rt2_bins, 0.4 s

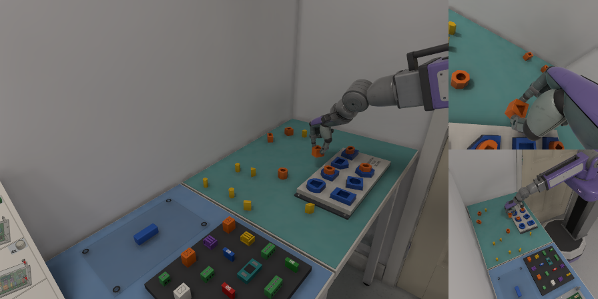R 640 -71 826, 1 1 -100, 92 -40 1, 7, tips 15 27 122, 16 64 122, 7 33 70, -8 29 64, -18 31 57. Base. Camera 280 704 1272, 63 -62 -47, -72 -69 -6

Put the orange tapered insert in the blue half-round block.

0 112 159 127 128 125 36 255 128 128 128 128 128 128 128 128 128 128 128 128 128 128 128 128 128 128
